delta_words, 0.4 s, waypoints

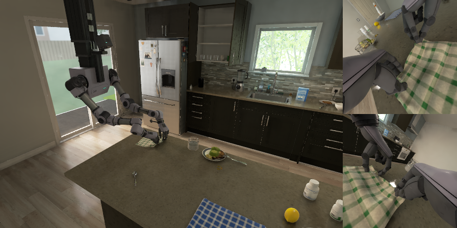R -129 804 1367, 27 94 19, 94 -30 14, 0, tips 14 41 125, 20 48 125, 5 50 126, -12 43 55, -28 40 51. L -84 832 1480, -6 100 -5, -58 0 81, 31, tips 15 -23 124, 23 -70 125, 5 -70 125, -11 -40 66, -27 -38 59. Base. Camera 852, 0 37 93, 100 0 0

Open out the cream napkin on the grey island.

R right 0t505532484i499485493m500483490r500500500l500500500 L right 9 down 2 near 9 tipright 1t500501500i500500500r500500500l500500499 B500500500
